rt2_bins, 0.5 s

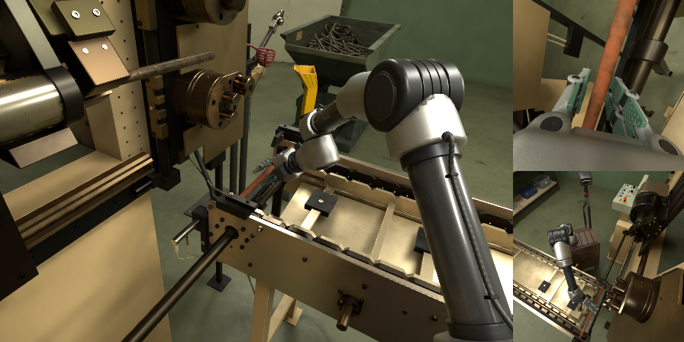R 1018 -30 904, 65 39 -65, -47 -47 -75, 36. Camera 197 264 1486, 79 -26 -55, -27 -96 6

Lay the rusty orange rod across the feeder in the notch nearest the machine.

0 102 101 164 128 128 128 81
